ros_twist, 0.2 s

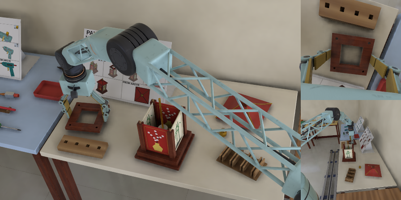R 976 -473 25, 0 0 -100, 99 14 0, 155. Base. Camera 166 568 1318, 31 -65 -70, -94 -34 -10

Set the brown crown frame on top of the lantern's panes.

twist: {linear: {x: -0.073, y: 0.021, z: 0.195}, angular: {x: -0.01, y: -0.03, z: -0.09}}
gripper: {position: 0.145}
cmd_vel: {linear: {x: 0.000, y: 0.000}, angular: {z: 0.00}}
